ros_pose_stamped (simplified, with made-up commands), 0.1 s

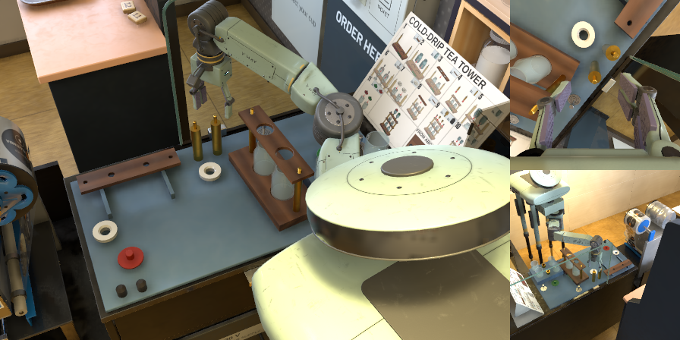R 829 -91 176, 0 0 -100, 89 45 0, 73. Base. Camera -127 382 1111, 57 -35 -74, -53 -85 0
pose: {position: {x: 0.8288, y: -0.0914, z: 0.1764}, orientation: {x: -0.524, y: -0.852, z: -0.002, w: 0.000}}
gripper: {position: 0.0725}
base: {forward: 0.0000, left: 0.0000, turn_left: 0.000}

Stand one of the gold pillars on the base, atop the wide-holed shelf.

pose: {position: {x: 0.8282, y: -0.0922, z: 0.1704}, orientation: {x: -0.523, y: -0.853, z: -0.003, w: -0.001}}
gripper: {position: 0.0505}
base: {forward: -0.0002, left: 0.0001, turn_left: 0.000}
